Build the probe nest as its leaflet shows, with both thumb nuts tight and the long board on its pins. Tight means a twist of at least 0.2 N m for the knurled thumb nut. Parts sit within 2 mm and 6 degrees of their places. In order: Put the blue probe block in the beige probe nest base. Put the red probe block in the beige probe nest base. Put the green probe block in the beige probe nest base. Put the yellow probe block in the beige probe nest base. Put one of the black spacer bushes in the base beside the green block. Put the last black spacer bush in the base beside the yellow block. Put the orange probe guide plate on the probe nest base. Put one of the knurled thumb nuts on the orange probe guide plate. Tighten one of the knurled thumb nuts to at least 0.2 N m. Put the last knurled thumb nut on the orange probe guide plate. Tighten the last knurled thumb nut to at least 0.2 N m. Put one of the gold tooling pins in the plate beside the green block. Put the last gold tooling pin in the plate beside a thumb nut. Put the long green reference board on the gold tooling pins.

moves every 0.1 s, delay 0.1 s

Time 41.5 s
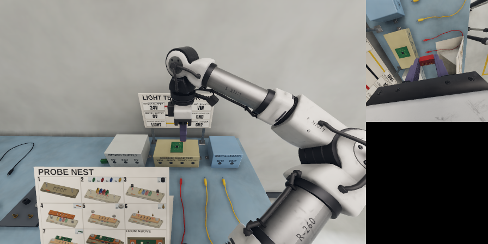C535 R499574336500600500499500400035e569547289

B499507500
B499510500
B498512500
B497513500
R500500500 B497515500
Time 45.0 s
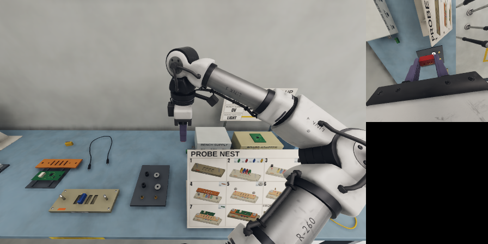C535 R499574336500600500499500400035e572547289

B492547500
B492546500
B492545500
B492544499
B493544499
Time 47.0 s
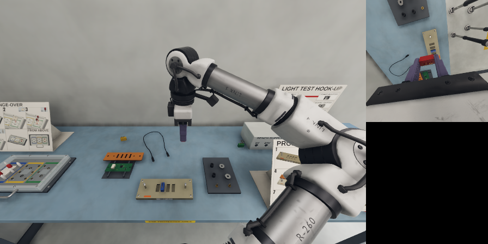C535 R499574336500600500499500400035e571547289

B496522500
B496520500
B497518500
B497516500
B498514500
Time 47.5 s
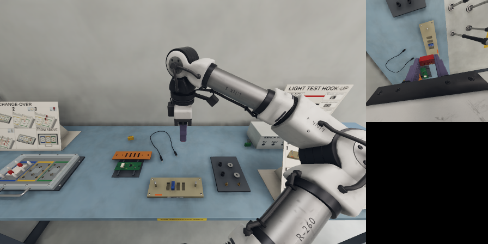C535 R499574336500600500499500400035e570547289

B498512499
B498510499
B499508500
B499506500
B499504500
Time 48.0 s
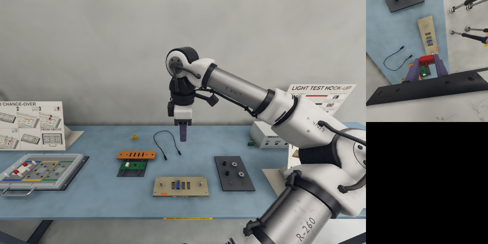C535 R499574336500600500499500400035e570547289

hold
hold
hold
hold
hold
R500509499
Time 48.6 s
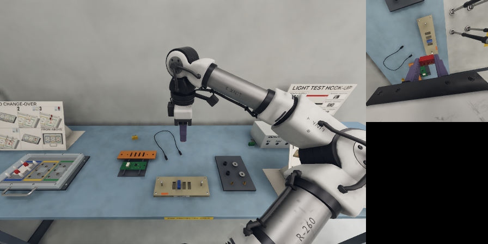C535 R499574336500600500499500400035e569547289

R500522499
R501537498
R501549497500499500500
R500557497
R500562497
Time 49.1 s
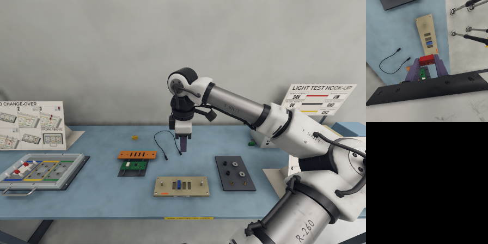C535 R499589335500600500499500400035e573555289

R501563496
R501562496500499500500
R500557497
R500551497500499501500
R500540498
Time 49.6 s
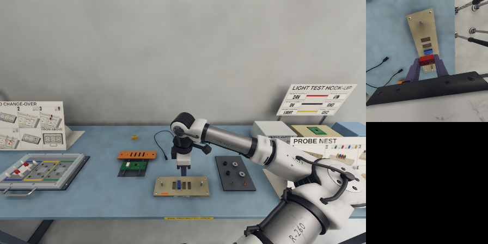C535 R499623334501600500500500400035e577571289

R500529499
R500519500
R500512500
R500506500
R500503500
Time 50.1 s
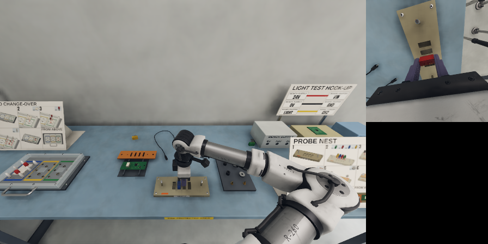C535 R499638333500600500501500400035e578578289

hold
hold
R500500500
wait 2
R500505501
R499510501
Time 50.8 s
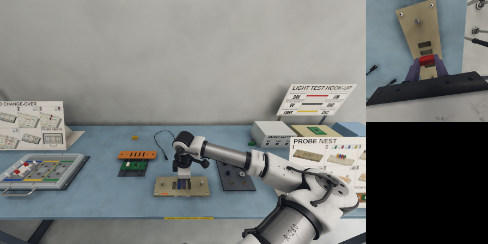C535 R499639333500600500500500400035e578579289

R499512501
R500512501
R501509500
R502506500
R502504500
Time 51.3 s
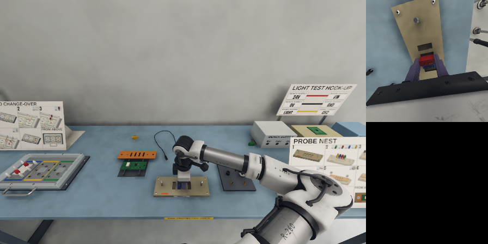C535 R499645334500600500500500400035e578581289

R502504500
R501505500
R500505500
R500505500
R500505500
